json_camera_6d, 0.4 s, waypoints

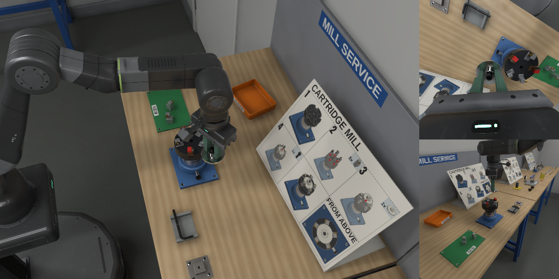R 9 28 1022, 0 59 81, -73 -56 41, 24. Camera 1025, 0 -59 -80
{"arm": {"position": [0.009, 0.028, 1.022], "rotation": [-0.688, 0.583, -0.432, -0.726, -0.555, 0.406], "gripper": 0.024}}

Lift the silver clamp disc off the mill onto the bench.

{"arm": {"position": [0.052, 0.113, 1.050], "rotation": [-0.685, 0.584, -0.436, -0.729, -0.553, 0.405], "gripper": 0.000}}
